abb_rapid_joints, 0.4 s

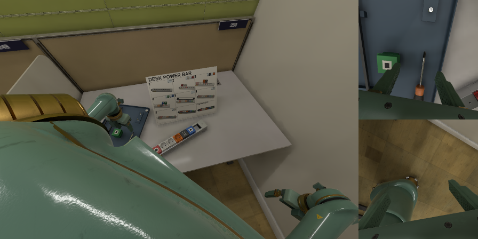R joints 5 -1 14 104 131 131 118, 358 -311 801, 0 0 -100, 0 -100 0, 110. L joints -31 30 33 115 80 -115 47, 191 492 838, -1 -1 -100, 36 -93 1, 66. Torso joints 399. Base. Head 37 56. Camera 103 43 1424, 45 34 -83, 61 -80 0
T_ROB_R: MoveAbsJ [5.1,-1.3,13.7,103.8,130.6,131.2,118.1], vmax, fine, tool0;
T_ROB_R: g_MoveTo 110.0;
T_ROB_L: MoveAbsJ [-31.3,30.2,33.2,114.8,80.2,-114.8,46.5], vmax, fine, tool0;
T_ROB_L: g_MoveTo 65.8;
Set_torso [398.6];
Set_base [0.0,0.0,0.0];
Set_head [37.2,55.6];

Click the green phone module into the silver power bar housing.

T_ROB_R: MoveAbsJ [5.1,-1.2,13.6,103.9,130.5,131.4,118.1], vmax, fine, tool0;
T_ROB_L: MoveAbsJ [-35.4,28.6,43.2,108.6,81.6,-111.4,40.0], vmax, fine, tool0;
